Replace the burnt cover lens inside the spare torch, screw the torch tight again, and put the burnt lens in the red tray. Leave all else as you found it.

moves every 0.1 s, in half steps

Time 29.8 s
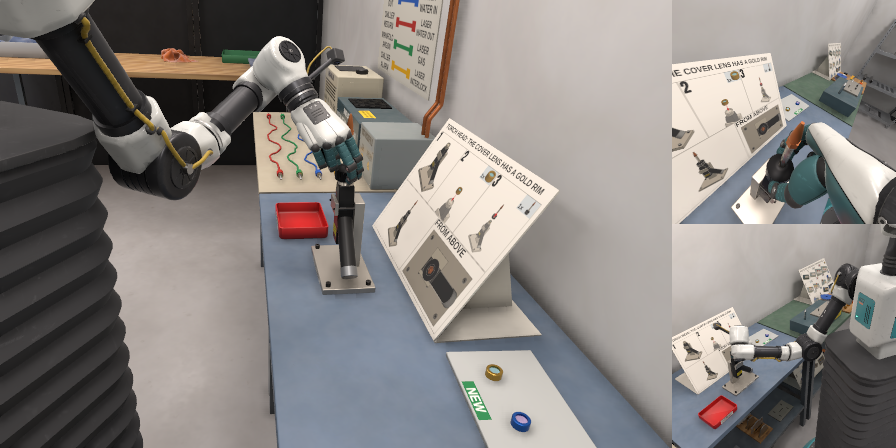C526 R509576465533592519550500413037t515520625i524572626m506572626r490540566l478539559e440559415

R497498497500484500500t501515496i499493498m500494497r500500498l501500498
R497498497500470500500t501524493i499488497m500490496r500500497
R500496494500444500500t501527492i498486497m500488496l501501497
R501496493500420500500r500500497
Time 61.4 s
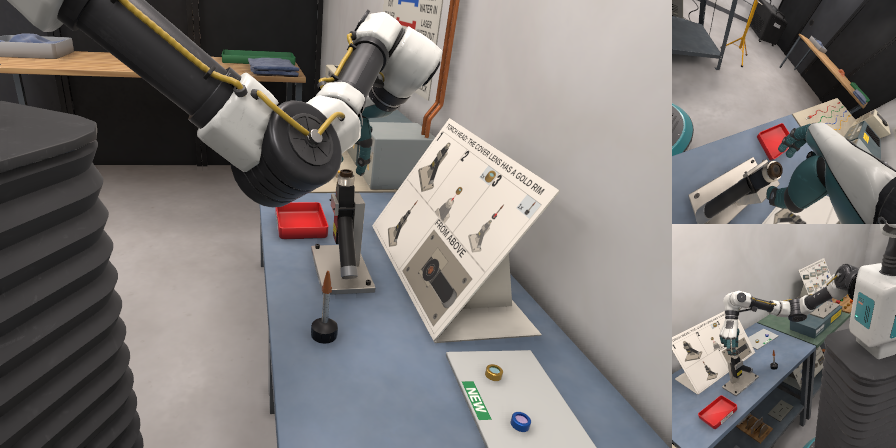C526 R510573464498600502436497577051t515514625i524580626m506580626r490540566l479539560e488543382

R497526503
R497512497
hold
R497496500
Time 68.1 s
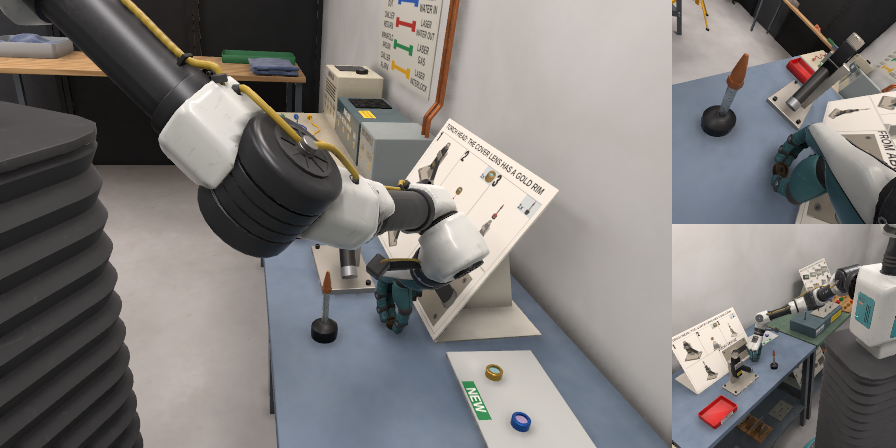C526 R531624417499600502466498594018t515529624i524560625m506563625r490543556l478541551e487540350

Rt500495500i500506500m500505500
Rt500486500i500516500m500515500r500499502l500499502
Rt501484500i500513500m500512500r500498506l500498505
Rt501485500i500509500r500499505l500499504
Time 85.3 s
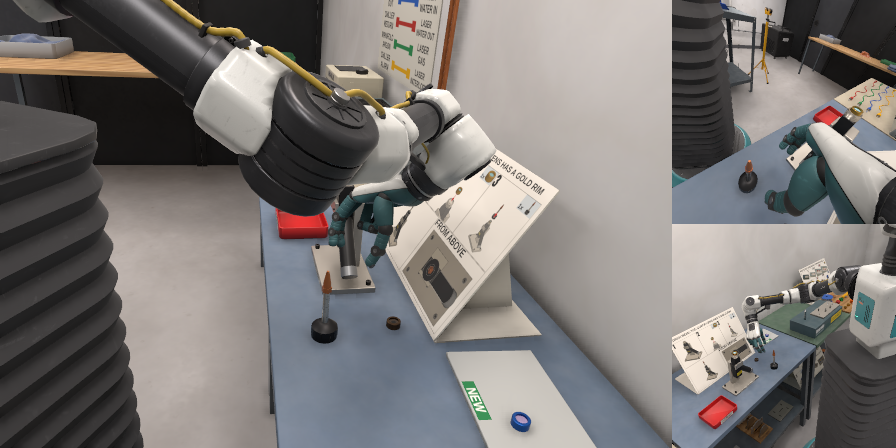C526 R513592419471593476435500576062t515508624i524585625m506585625r490540566l479539559e495531354

R496508496
R493520493
R490536487
R485548484
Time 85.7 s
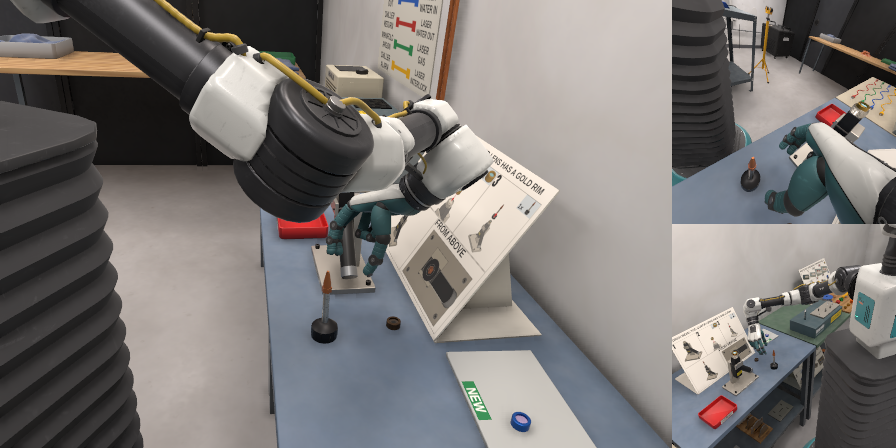C526 R512597417471593476435500576062t515508624i524585625m506585625r490540566l479539559e493534354

R476566481
R473578478
R473576481499500499500
R476566481
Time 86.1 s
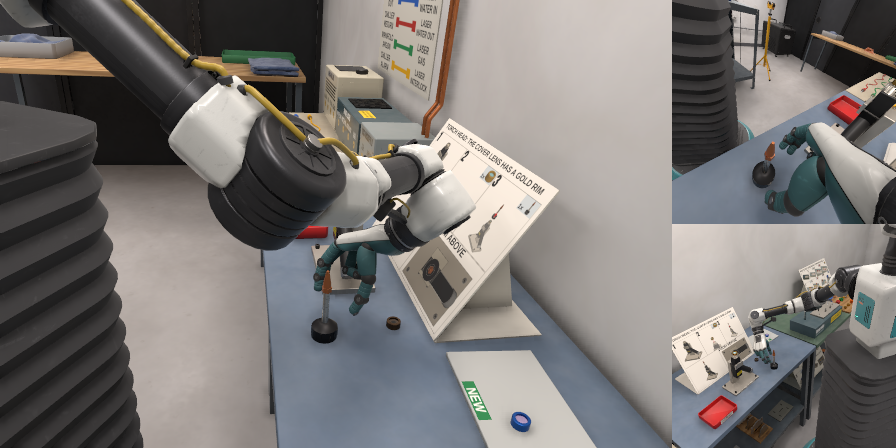C526 R507613413471593476435500576062t515508624i524585625m506585625r490540566l479539559e487541355

R480554486
R485542487500500500500
R487532493
R492520497
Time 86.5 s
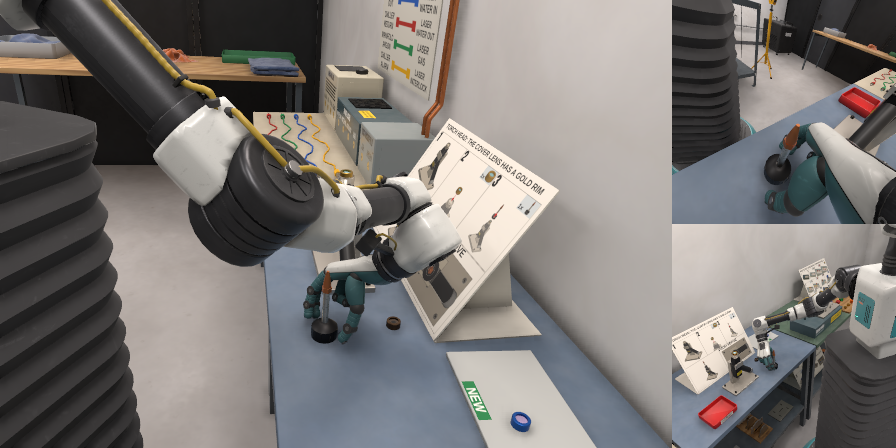C526 R504623410471593476436500576062t515508624i524585625m506585625r490540566l479539559e483547356

R496508499
hold
hold
Rt500514500i500488500m500489501
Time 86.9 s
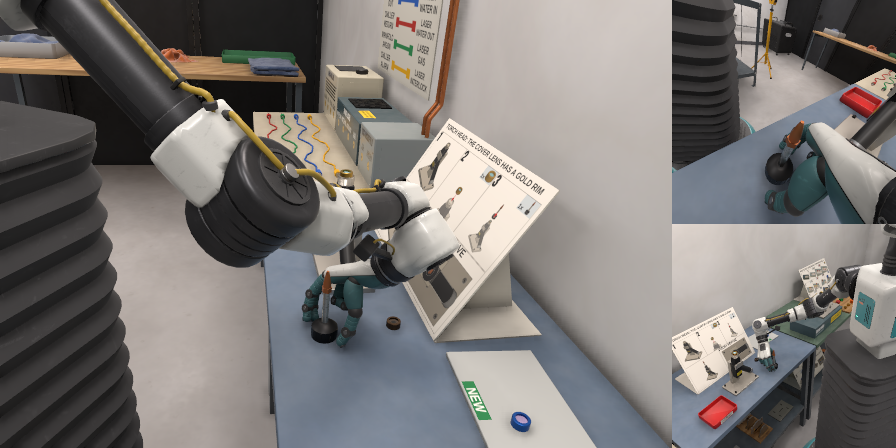C526 R504624410471593476435499576062t515508624i524585625m507585624r490540566l479539559e483547356

hold
Rt500512500i500488500m500488501
Rt500509500i500488500m499488500
Rt500495500i499499500m499488500
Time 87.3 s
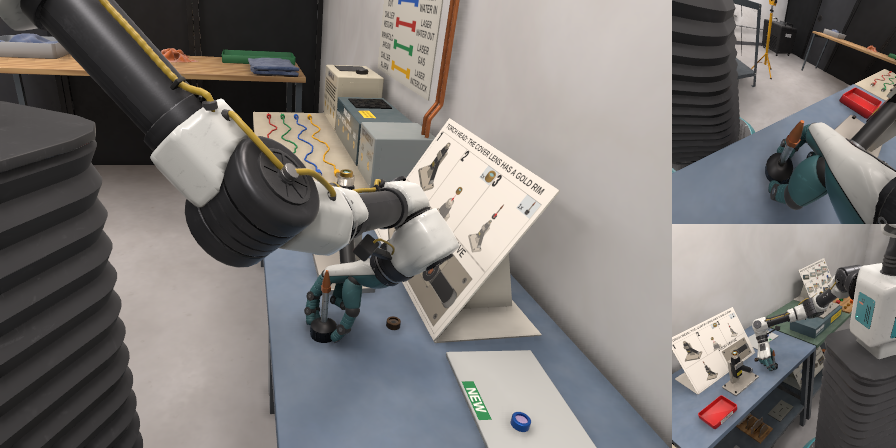C526 R504624411471593477435499576038t515521624i525573626m507576625r490540566l479539559e483547357

Rt500499500i499497499m499495500
Rt501507499i499495499m499502500r500500499l500500499
Rt501517497i499493498m499501499r500500497l500500497
Rt501519496i499491498m499497499
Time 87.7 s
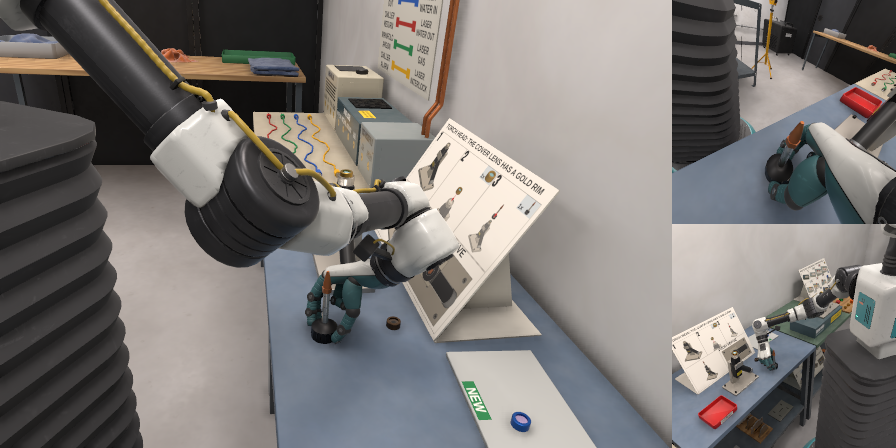C526 R504624410471593476435499576037t515521624i524572626m507573624r490540565l479539558e483547356

Ri499490498m499495499r500500497l501500497
R499498501i499488497m499493499r500500497l501501498
R499494501l501501498
R500484500r500500497l500500498
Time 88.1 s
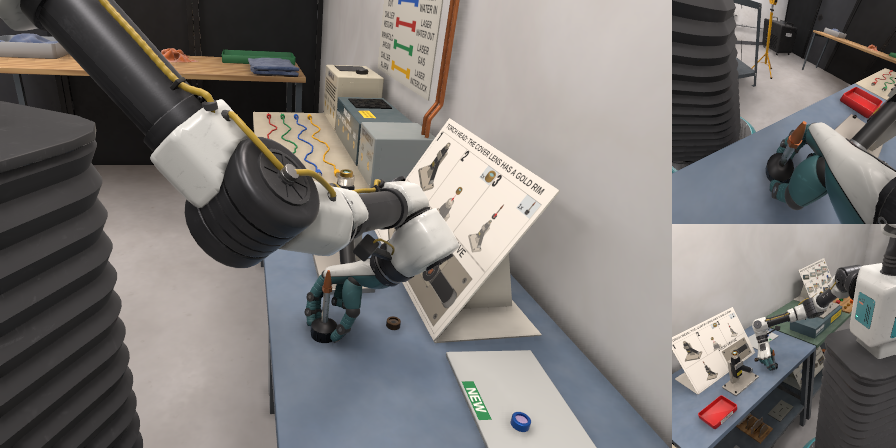C526 R504624410471593476435500576035t514522624i524572625m506573624r490540561l479540555e483547356

R500470500t502513497i498490498m500496499l500500498
R501458499t502511498i498491499m500498500r500501497l500500498
R500450500l500501498
R499452499t502513497i499490498m500497499r500501498
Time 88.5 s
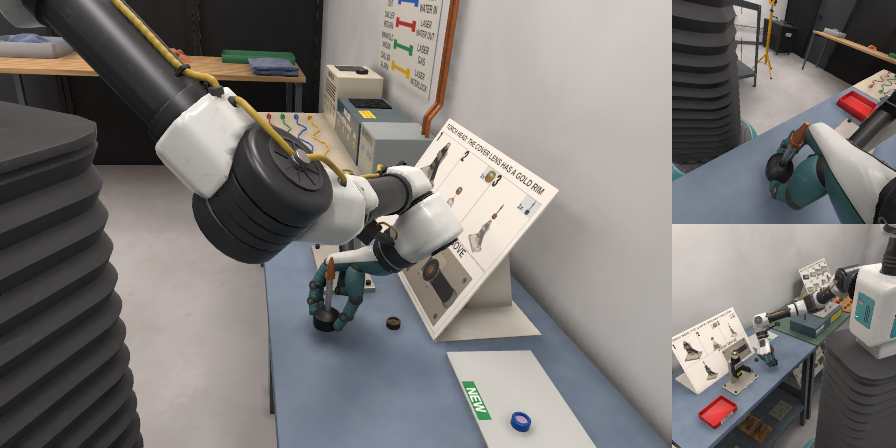C526 R504616410472593476435500576036t514522624i524572626m506573625r490541558l479540552e486542351

R497464500t502515497i499489498m500495499r500501498l500501499
R499476501t502517496i499488497l500501499
Rm500495499r499501499
Rr499501499
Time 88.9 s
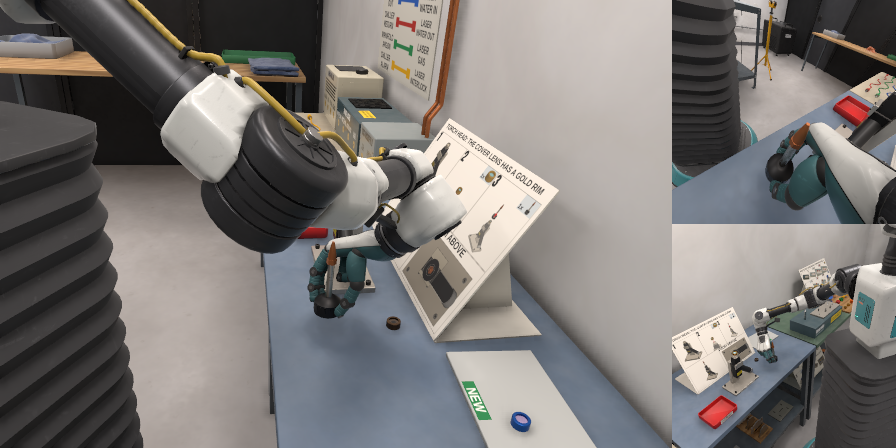C526 R504611410472593476435500576035t514522624i524571626m506572625r490542556l478541551e488538349

Rr499502499
hold
hold
R497486511
R500474523
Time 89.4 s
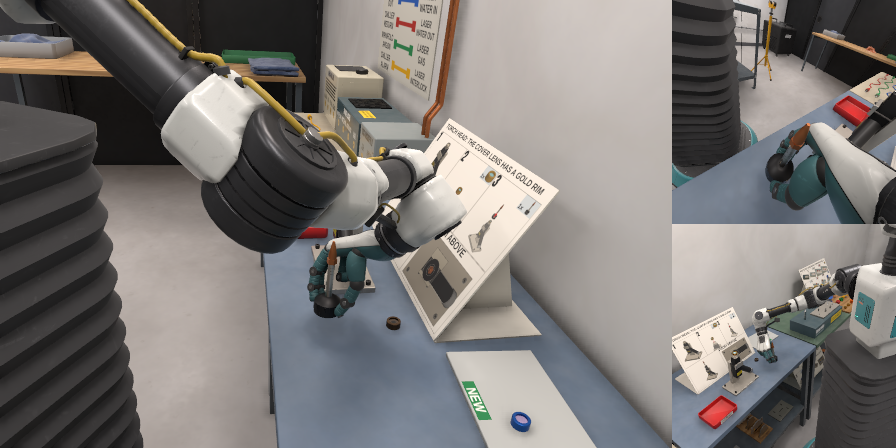C526 R504611411471593476435500576035t514522624i524571626m506572625r490543556l478542551e488538349

R502460537
R504450550500498500500
R506436561
R511424568501500499500
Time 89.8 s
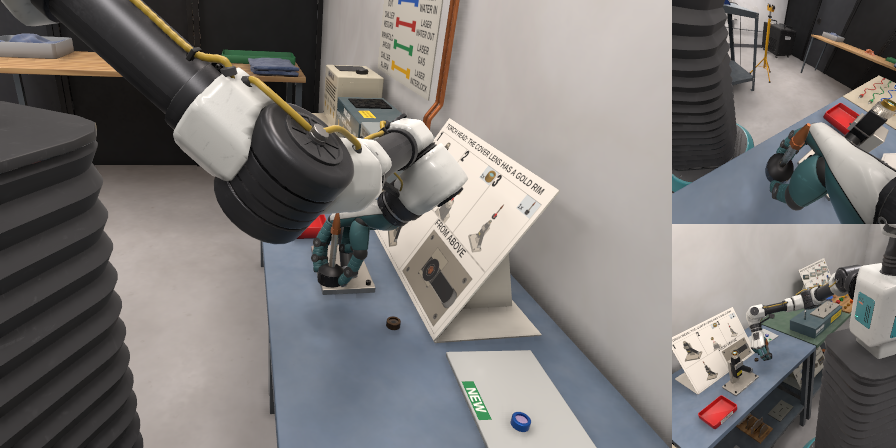C526 R506601420471593475435500576035t514522624i524571626m506572625r490543556l478542551e490538355

R512414575501502499500
R510412579501504499500
R507410585503506497500
R506412586503508497500
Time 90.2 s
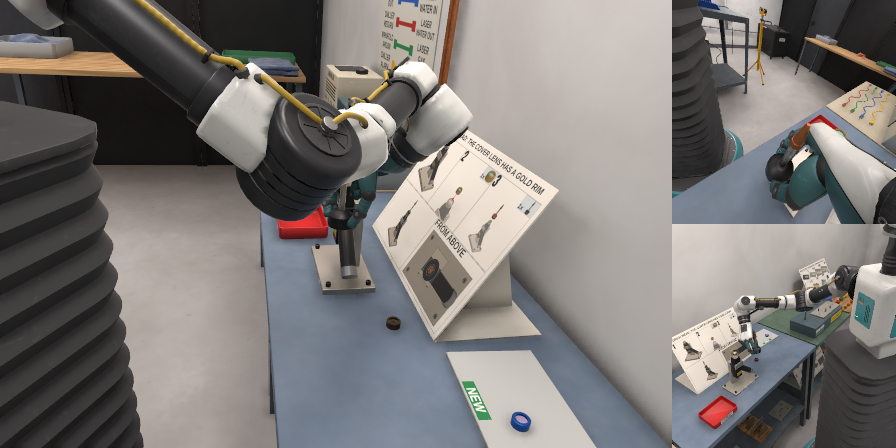C526 R508583437472593478437500578035t514522624i524571626m506572625r490543556l478542551e492538367

R508418582503508497500
R509430578503506497500t504517496
R505442574504506499500
R501456569504504499500
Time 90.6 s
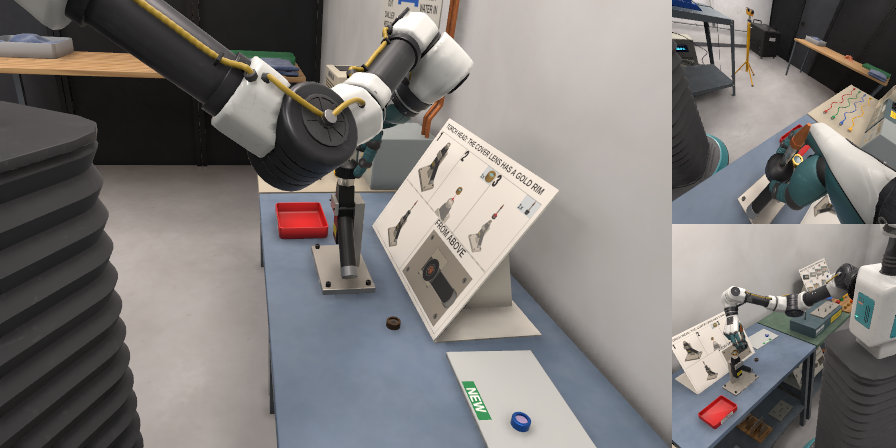C526 R510569454472594481441499581035t515522624i524571626m506572625r490543556l478542551e492538384

R498478561501500499500
R495498549499496499500
R494512531
R496518513500498497500
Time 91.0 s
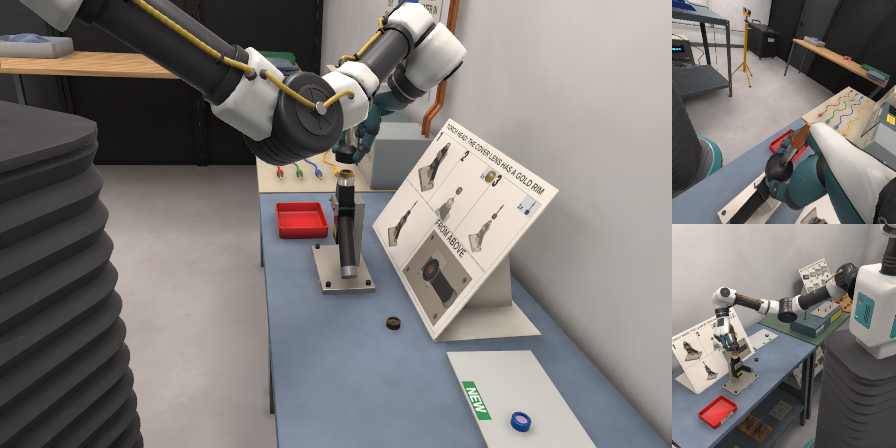C526 R510568465473594481440499580035t515522624i524571626m506572625r490543556l478542551e488538399

hold
R499502496
hold
hold
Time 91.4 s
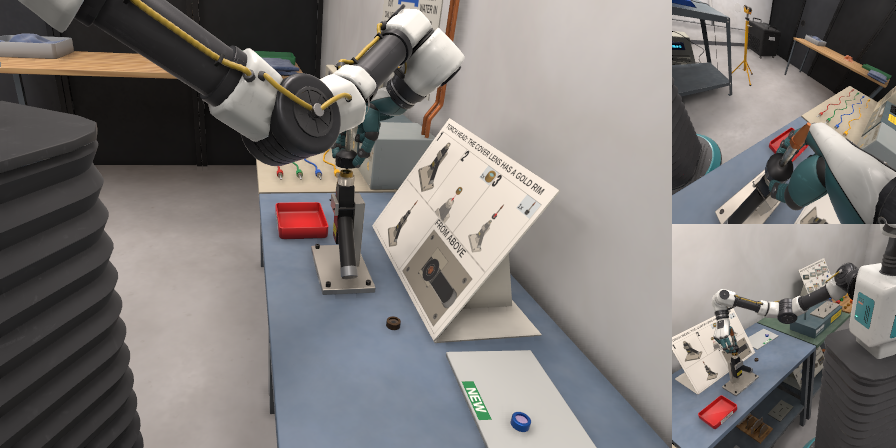C526 R511570465474595481440499580035t515522624i524571626m506572625r490543556l478542551e487538399

hold
R494506500
R493516499t501517496i498488497
R493522499
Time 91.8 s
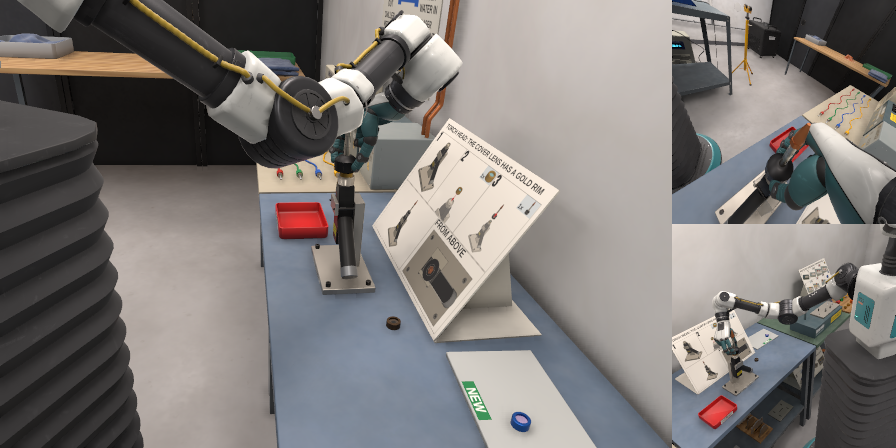C526 R510573465474595481440499580035t515522624i524571626m506572625r490543556l478542551e487539399

R496518499
R497512500
R499506499
R499504499
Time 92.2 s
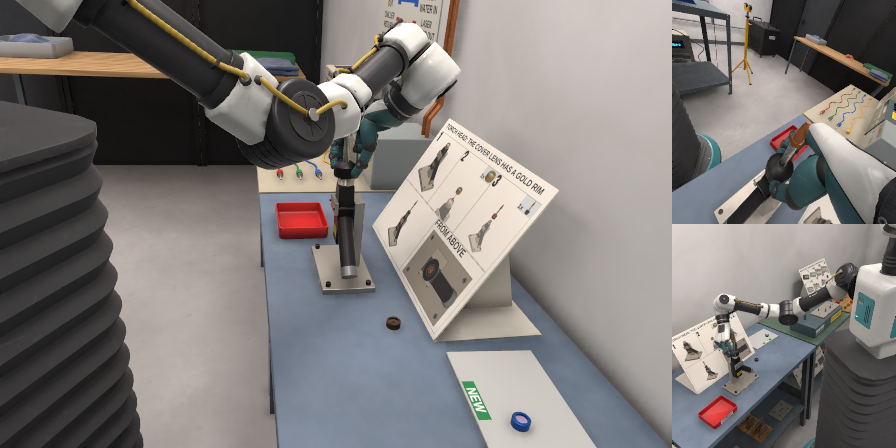C526 R510575465474595481440499580035t515522624i524572626m506572625r490543556l478542551e486540400

R500506497500504500500
R500506497500516500500
R501506496500534500500
R501506493500558500500
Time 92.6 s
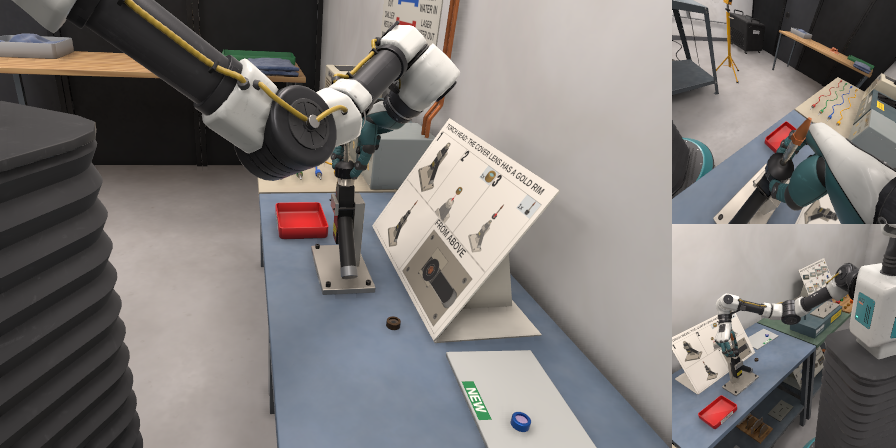C526 R511576465471595485454500589035t515522624i524571625m506572625r490543556l478542551e487541395

R500504492500580500500
R497500491501590499500
R496500490500592500500
R497500491500590500500
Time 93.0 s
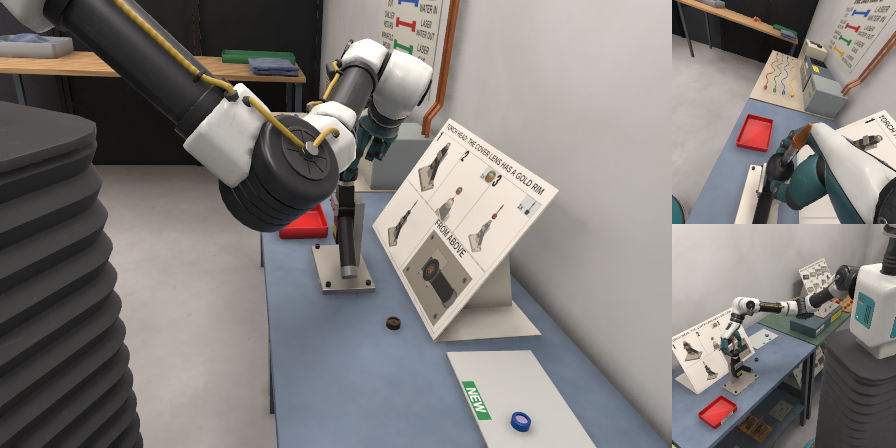C526 R510576464469595505516500599034t514523624i525572625m506572625r490543556l478542551e487545370

R496500493500588500500
R493498493500586500500
R492498494500588500500
R492500494500592500500
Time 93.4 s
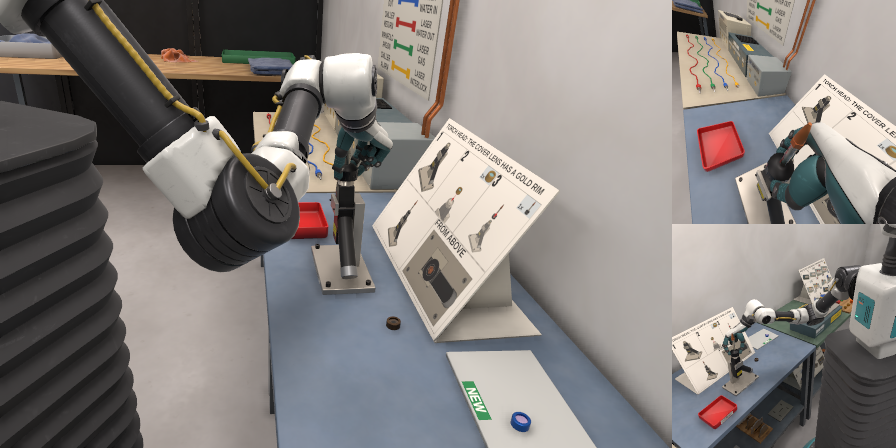C526 R510576464478595523571499570034t514523624i525572625m506573625r490543556l478542551e478553362

R490500496500592500500t504515497m501495499
R490500496500594500500
R492500497499598499500
R490500498497602500500
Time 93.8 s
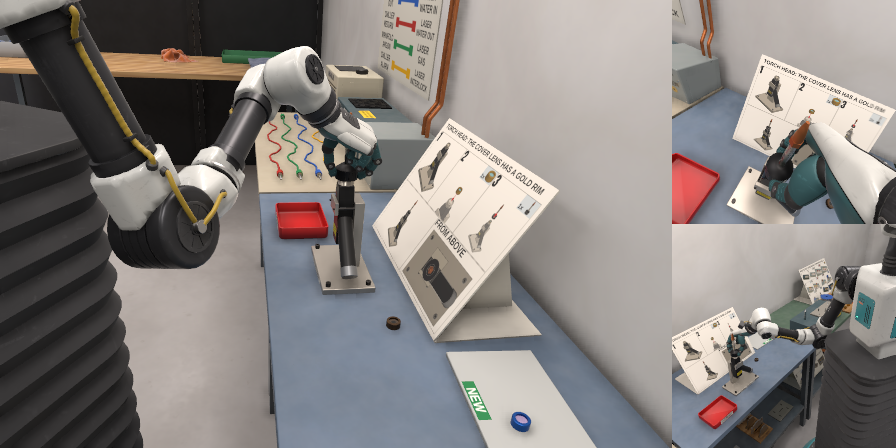C526 R509576464498594533600499509035t516522624i525572625m507572625r490543556l478542551e453567380

R489500500497606500500
R489500503497610500500
R489498506499610501500
R490498504500600500500t500516496i497487497
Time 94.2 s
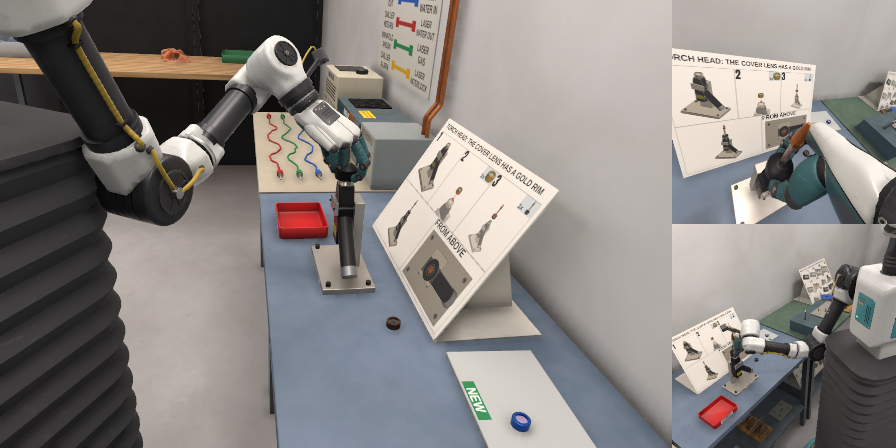C526 R508576465521595525577500437034t516523624i525572625m507572625r490543556l478542551e440564404

R493498504499586499500
R491498503499562499500
R493498501500536500500
R493496499500516500500
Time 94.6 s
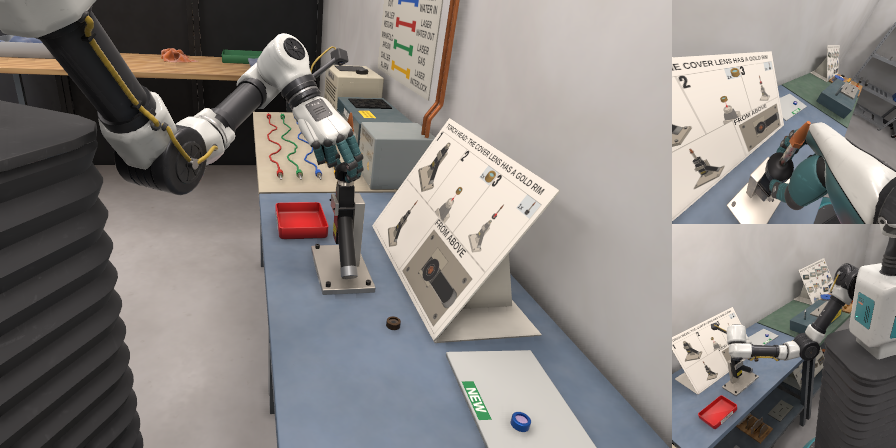C526 R508576465529594515548499412034t515523624i524572625m507572625r490543556l478542551e441558416

hold
hold
R494498497504498496500t501513498i498490498m500496499
R496498496507492493500t500505499i499496499m500498499
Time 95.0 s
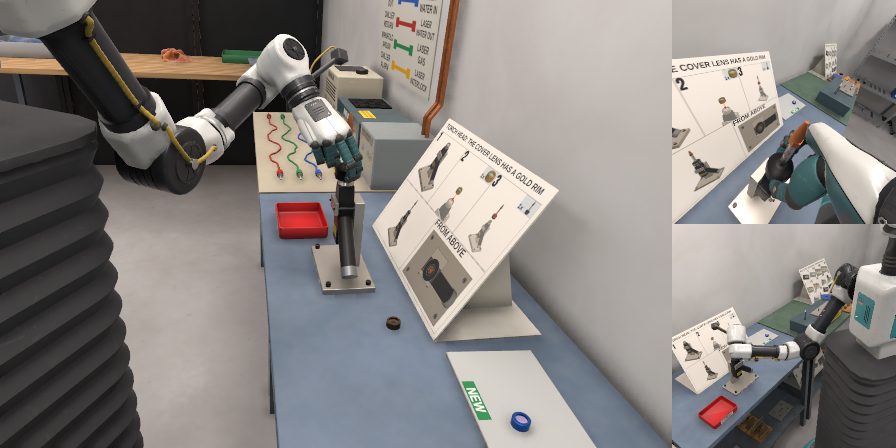C526 R508576465531594516547499412035t515522624i524572626m507572625r490543556l478542551e441558417

R496496496506478494500t500499500i500501500m500501500
R499496496503462497500t500497500i500503500m500503500
R500498494501436499500i500503500m500503500
R503498494500414500500m500502500
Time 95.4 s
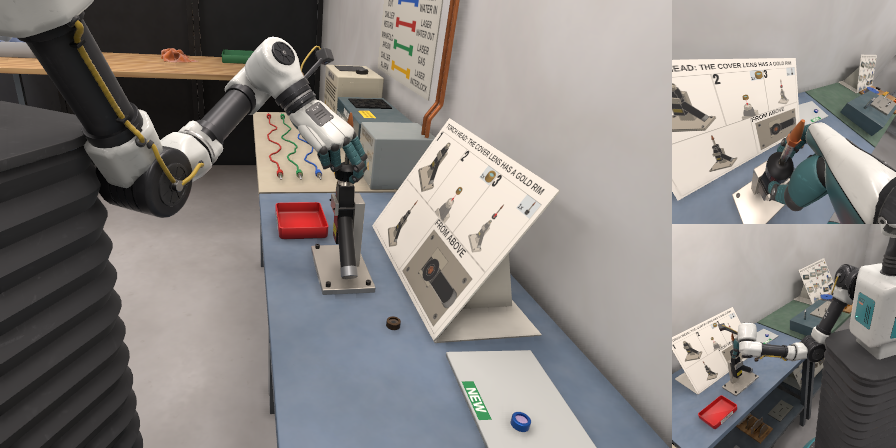C526 R508577465524593528575500434041t516520624i525576626m507575625r490543556l478542551e438563408

R507498493500398500500
R509496494501390499500
R506496497501392499500t500499500r500499502l500499501
R506494500501400499500
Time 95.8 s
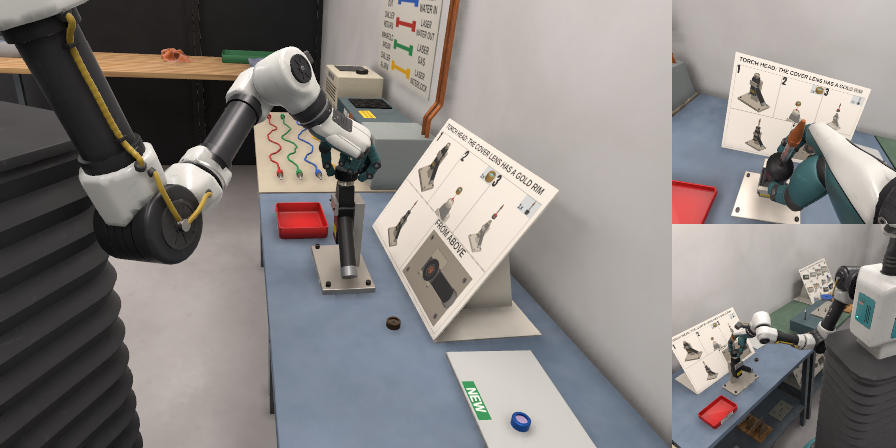C526 R509577464498593537600500505042t515519624i525576626m507576625r490543557l478541551e447568385

R504494501501406501500i499500500r500498506l501498505
R503496503501408501500r500499504l501499504
R503496506501408501500
R503496506501412501500r500500502l500500502
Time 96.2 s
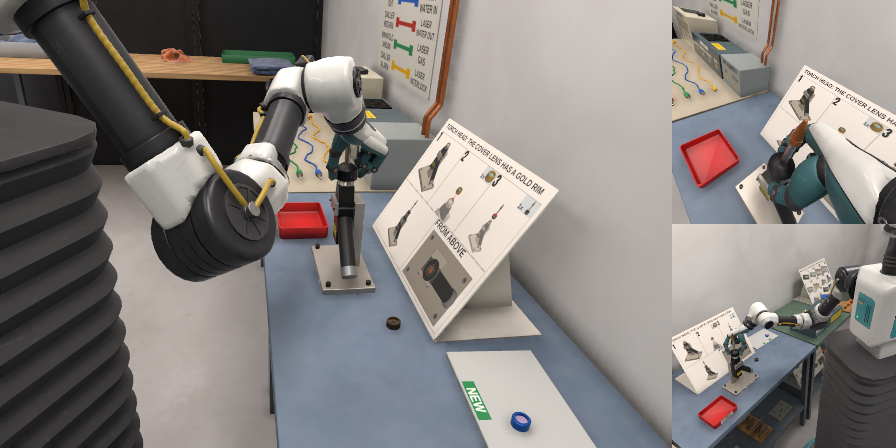C526 R509577464475593528575500566043t516518624i524576626m507576625r490541561l479540555e472557364

R503496506501414501500
R506496506501414501500r500500502l500500502
R504494507499416501500r500500502l500500502
R503494509500416500500r500500502
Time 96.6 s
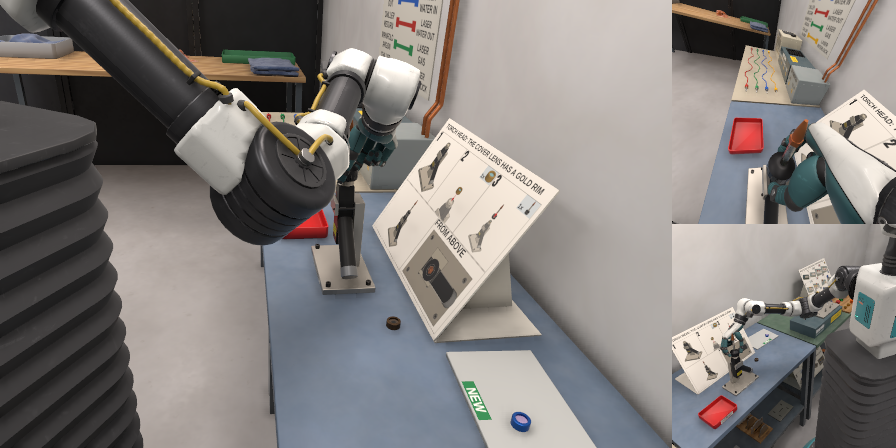C526 R510577464464593508523501597043t516518624i524576626m507576625r490541564l478539558e486545365

R501494510501414501500l500500502
R500494508501406501500r500499501
R497494508500404500500r500499501l501500501
R493494507500412500500
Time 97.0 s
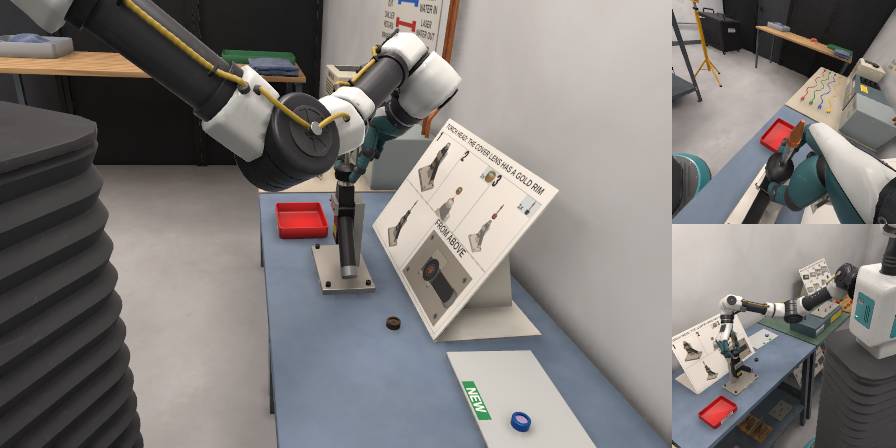C526 R510577465466593484458500591043t515518624i524576626m507576625r490540565l479539560e487542390

R493494504500430500500r500500501
R494494500499452499500
R494494497500472497500t499500500
R497496497500488497500
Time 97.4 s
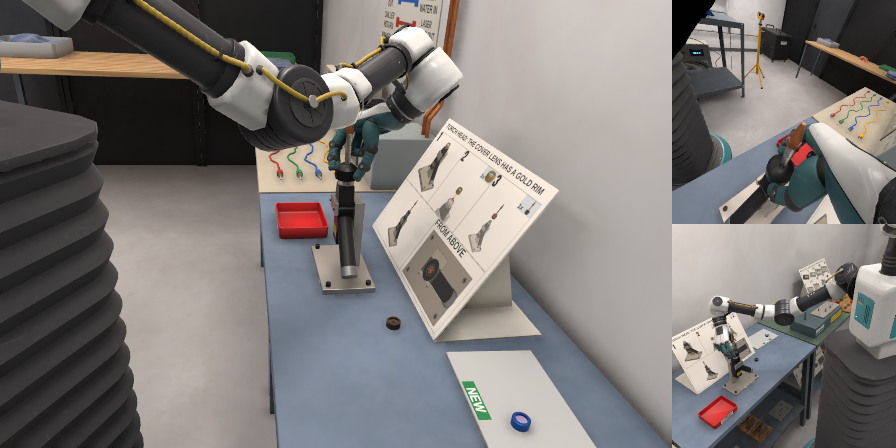C526 R510576465472593475432500573044t515517624i524576626m507576625r490540566l479539560e485537407

R497496497
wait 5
R497496497
hold
hold
Rt500501500i500498500m500499500
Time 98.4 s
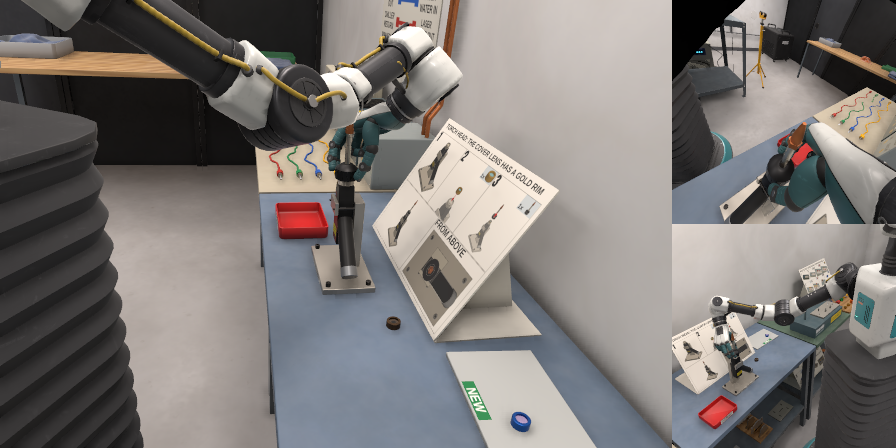C526 R510576465473593474432500573043t515518624i524576626m507576625r490540566l479539560e485536407

Rt500505500i500494500m500496500
R496496499500504500500m500496500
R496494499t500499500i500494500m500496500
R496494499500506500500t500499500i500499500m500496500
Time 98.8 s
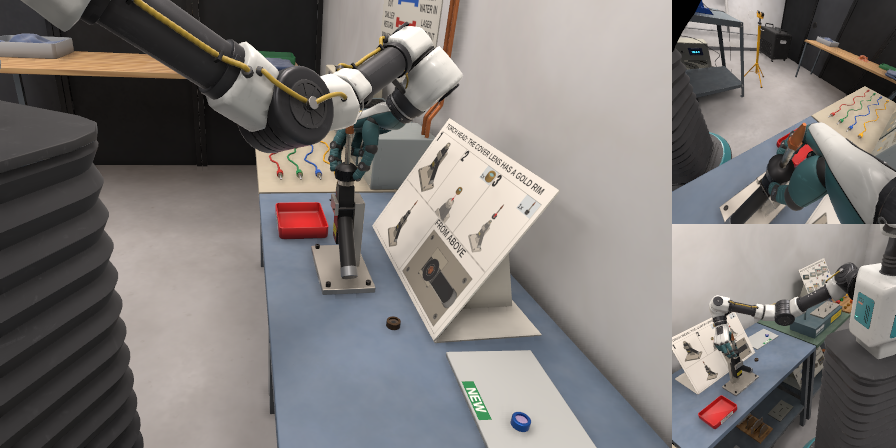C526 R510576465472593475433500575038t514518624i524571626m507572625r490540566l479539560e485537406

R497496497500516500500m500498500
R499498496500532500500t501511498i499495498m500498499r500500499l500500499
R500498492500556500500t502522496i499489498m499494498r500500497l500500497
R502498490500578500500t502525494i499487497m499490496
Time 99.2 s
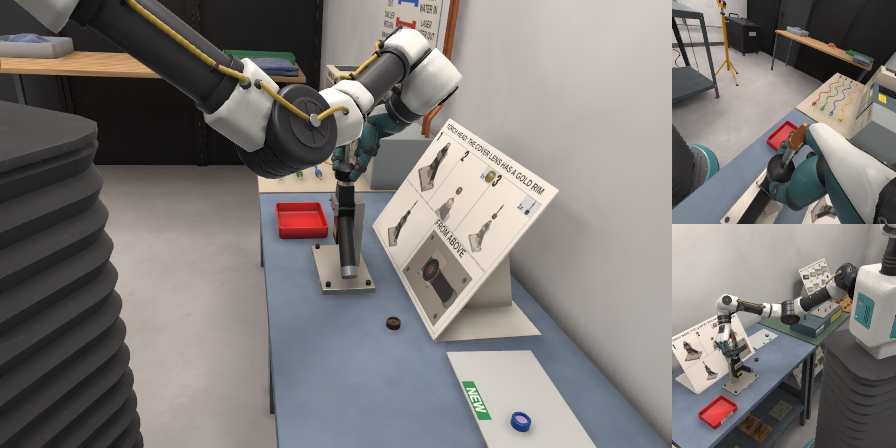C526 R510576465466593484459501591035t514521624i524570626m506572625r490540564l479539558e487541395

R502496490500590500500t503525494i498486497m499488496r500500497l501500497
R500498492500594500500t503523494m500487496r500500497l501500498
R499498493500592500500i498485496l501500498
R496498493501588499500r500500497l500500498
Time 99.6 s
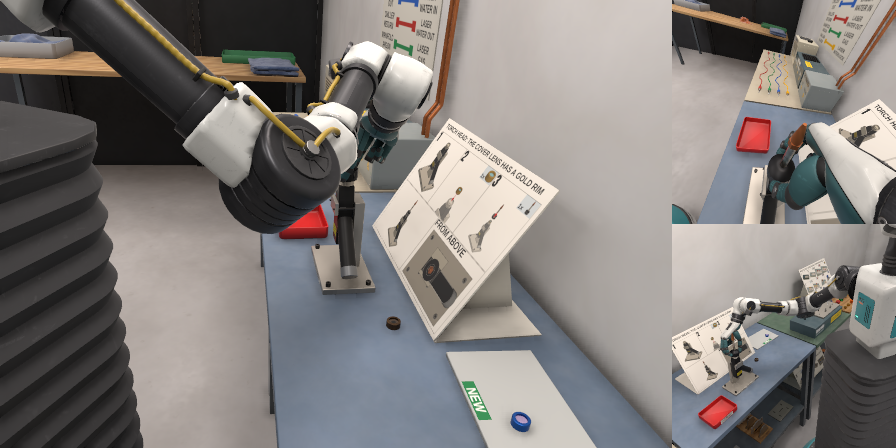C526 R510576464463593508524501597034t514522624i524570626m507572625r490540561l479539555e487544368

R496498493501588499500l500500498
R493498493500588500500
R493498493500588500500r500501497l500501498
R492498494500590500500
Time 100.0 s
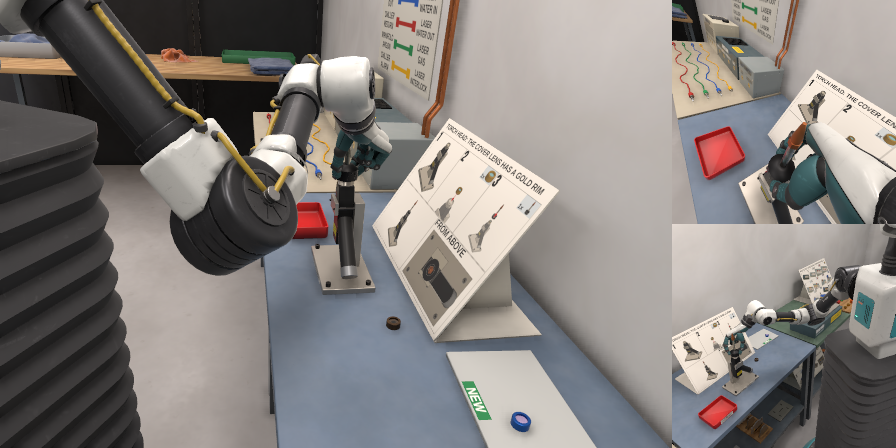C526 R509576464475592529577501564034t514522624i524570626m507572625r490541558l479540553e477553361

R492498494499592499500
R492498494499594499500r500501499l500501499
R492498497499598499500
R492498497497602500500
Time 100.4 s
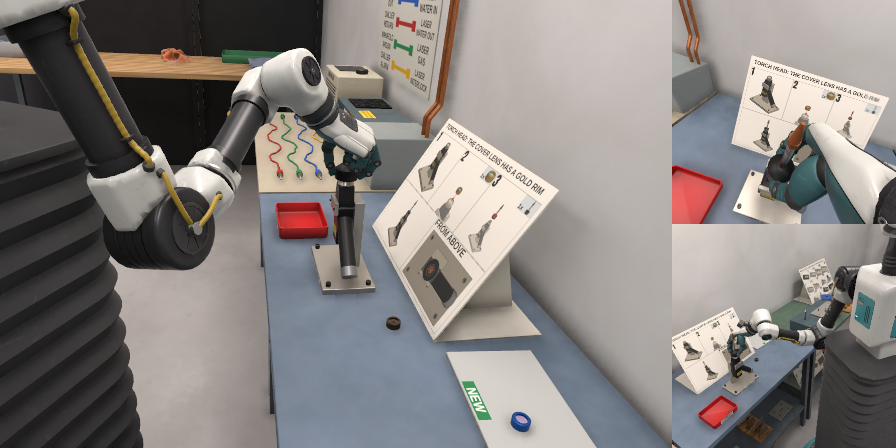C526 R509576464499592539600501501034t515522624i524570626m507571625r490542557l478541551e452567380

R490498498497606500500r500501499
R489498500497612500500
R489498503497608500500
R490496504497598500500
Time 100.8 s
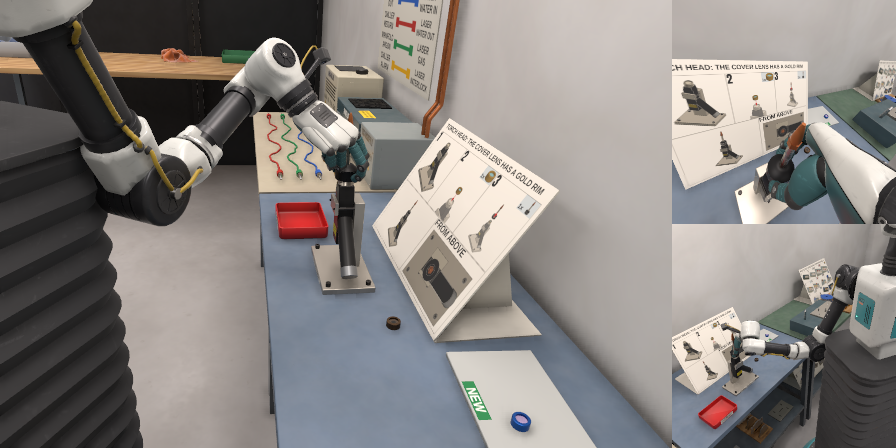C526 R509576465526593527571501430034t516522624i524569626m507571625r490542556l478541551e439565404

R491496503499576501500
R493494501500546500500
R494494500500524500500
hold
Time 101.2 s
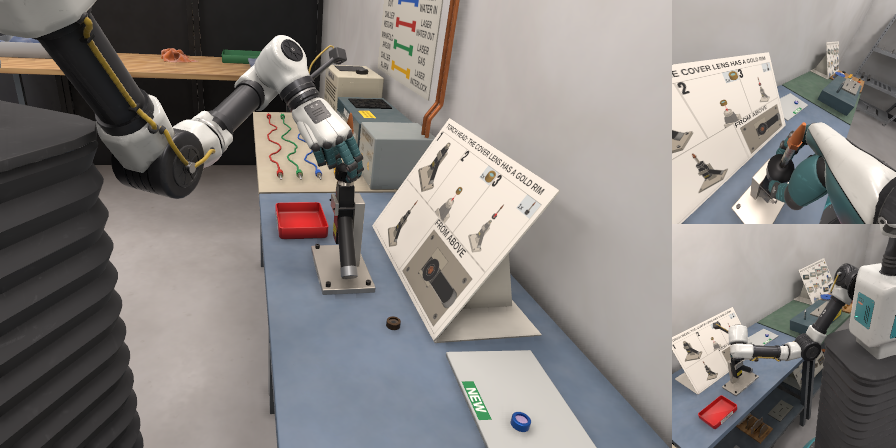C526 R509576465533593518547500412034t515522624i524569626m507571625r490542556l478541551e441559415

hold
R496494499500498500500t501519495i498489497m499490497
R494496497500492500500t500507499i499496499m500496499
R496496496500478500500t500499500i500501500m500501500
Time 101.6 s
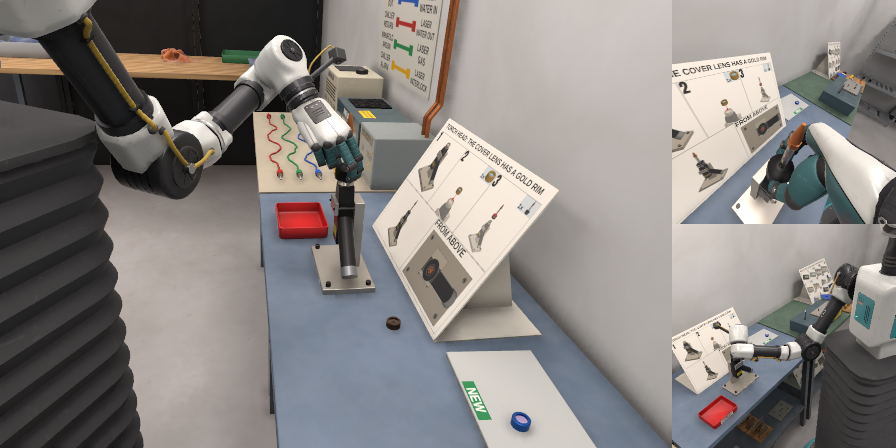C526 R509576465532593519550500413035t516521624i524570626m507571625r490542556l478541551e441559415

R497496497500460500500t500497500i500503500m500503500
R499496496500436500500t499496500i500504500m500505500
R500498494500414500500
R504498493500398500500m500501500
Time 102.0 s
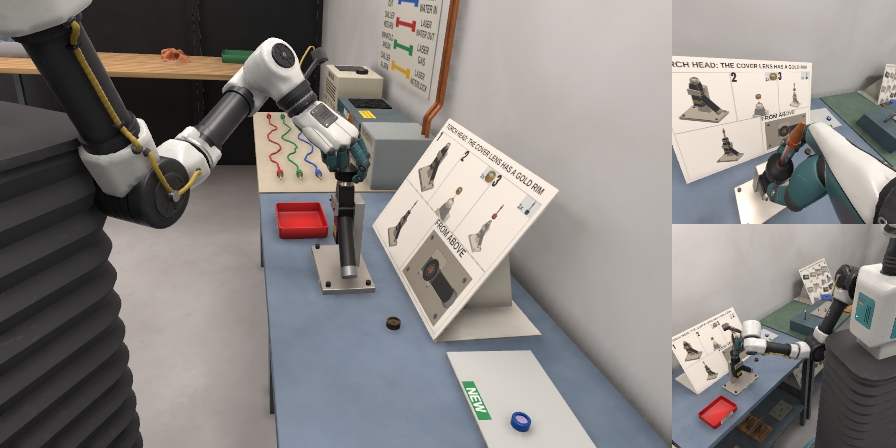C526 R508576464518593532586501449044t516517624i524575626m507576625r490542556l478541551e439565403

R506496494501390499500
R506496497501394499500t500501500i500502500r500499502l500499502
R504496499501400499500r500499504
R503496500501404499500t499501500i500501500l500498505
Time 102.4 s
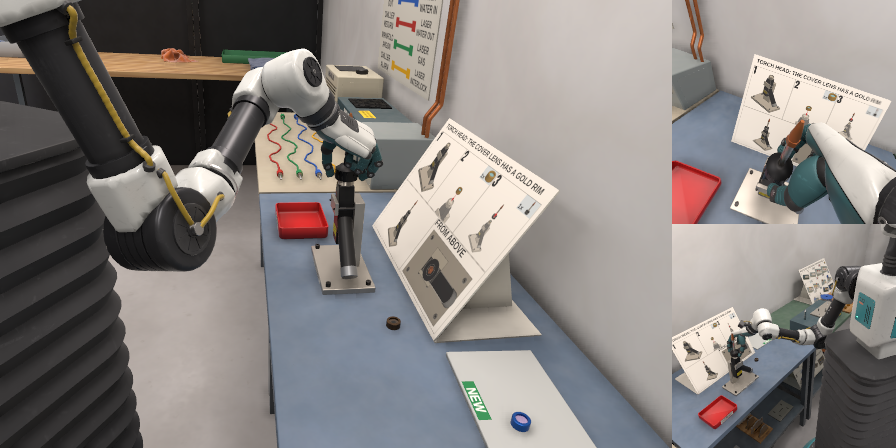C526 R509576464492593536598500521044t516517624i524576626m507575625r490541559l478540553e453567379

R503494503501406501500m500501500r500499506
R501494504501408501500
R503494506501410501500i499500500r500499505l501500502
R501496507501412501500r500500502
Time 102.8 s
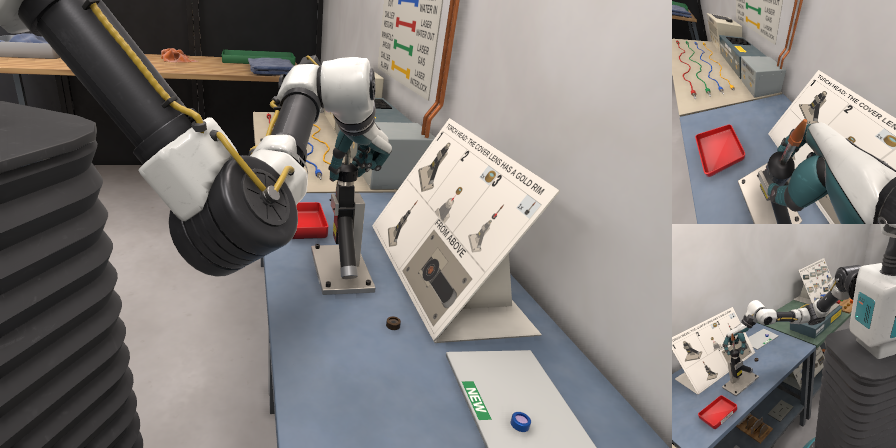C526 R509576464471593523564500577044t515517624i524577626m507576625r490540565l479539557e477553361

R503496509500414503500r500500502l501500502
R503496509500414500500i500499500l500500502
R503494509500416500500
R503494509501412501500
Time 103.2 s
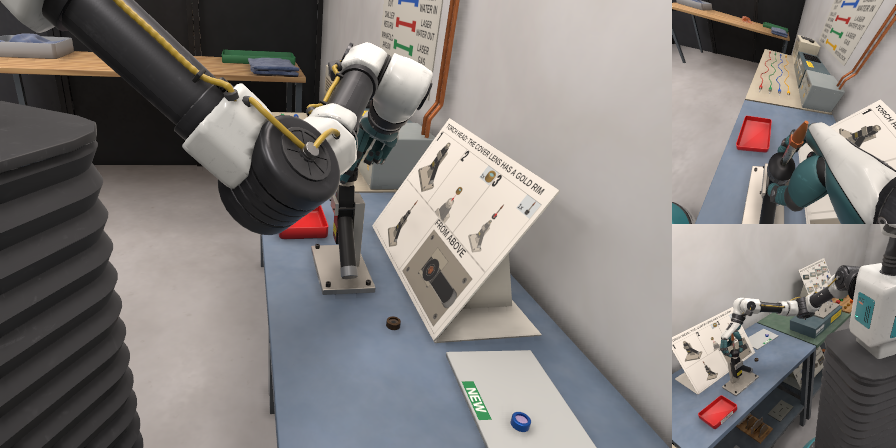C526 R510576464463593502507501600044t515517624i524576626m507576625r490540566l479539559e487545369

R500496508501406501500
R497496508500404500500
R493496507500414500500
R493494504500430500500
